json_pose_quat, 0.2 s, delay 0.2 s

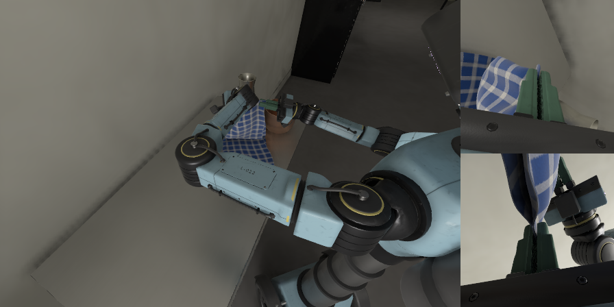R 570 152 276, 35 91 23, -84 41 -34, 3. L 620 309 229, 68 22 -69, 73 -13 67, 3. Camera -74 482 743, 65 -20 -73, -30 -96 -1
{"right": {"position": [0.570, 0.152, 0.276], "rotation": [0.715, -0.437, 0.441, 0.321], "gripper": 0.003}, "left": {"position": [0.620, 0.309, 0.229], "rotation": [0.169, 0.666, 0.636, 0.352], "gripper": 0.003}}

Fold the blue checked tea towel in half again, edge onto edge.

{"right": {"position": [0.544, 0.153, 0.247], "rotation": [0.718, -0.467, 0.414, 0.309], "gripper": 0.000}, "left": {"position": [0.595, 0.313, 0.200], "rotation": [0.170, 0.668, 0.633, 0.352], "gripper": 0.000}}
